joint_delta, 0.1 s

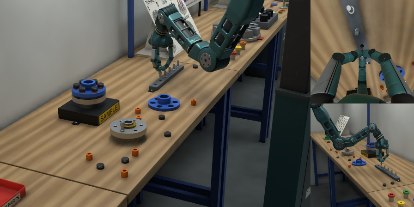R joints 11 22 101 -14 -85 -162, 530 -112 76, 0 0 -100, -85 53 0, 5, tips 0 -10 152, 8 5 152, -11 6 152. Torso joints 725. Base. Camera -645 1514 760, 55 -74 -39, -80 -60 1

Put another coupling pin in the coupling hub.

R481491538498472497495t500508496i489494494m511493493 B500500500
